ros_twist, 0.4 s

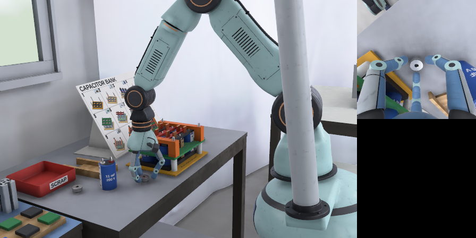R 415 66 21, 0 1 -100, 87 50 0, 42, tips 0 -29 146, 25 14 146, -25 14 146. Base. Camera -218 948 493, 48 -84 -26, -87 -49 -2

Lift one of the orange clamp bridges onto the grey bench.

twist: {linear: {x: 0.010, y: -0.032, z: 0.197}, angular: {x: -0.01, y: -0.02, z: 1.18}}
gripper: {position: 0.061}
thumb: {thumb_x: 0.000, thumb_y: -0.022, thumb_z: 0.000}
index: {index_x: 0.021, index_y: 0.013, index_z: 0.000}
middle: {middle_x: -0.020, middle_y: 0.013, middle_z: 0.000}
cmd_vel: {linear: {x: 0.000, y: 0.000}, angular: {z: 0.000}}
